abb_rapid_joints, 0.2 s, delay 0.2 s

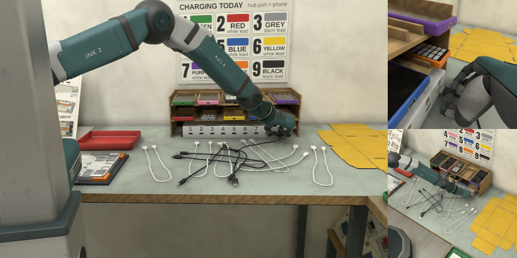R joints 67 60 72 -1 46, 391 -696 834, 53 -14 -84, -22 -98 2, 4, tips 19 33 106, 19 60 108, 7 45 61. Torso joints 585. Base. Camera -589 -264 1178, 95 -14 -29, -15 -99 -3
MoveAbsJ [67.2,60.0,71.8,-0.8,46.4], vmax, fine, tool0;
g_MoveTo 4.4;
Set_thumb [18.9,33.1,106.2];
Set_index [19.0,59.6,108.2];
Set_middle [6.7,45.4,61.5];
Set_torso [585.1];
Set_base [0.0,0.0,0.0];

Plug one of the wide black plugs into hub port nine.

MoveAbsJ [66.7,60.7,70.3,0.0,46.3], vmax, fine, tool0;
g_MoveTo 0.0;
Set_thumb [18.5,43.1,101.2];
Set_index [19.9,48.6,102.2];
Set_middle [6.7,45.4,62.5];
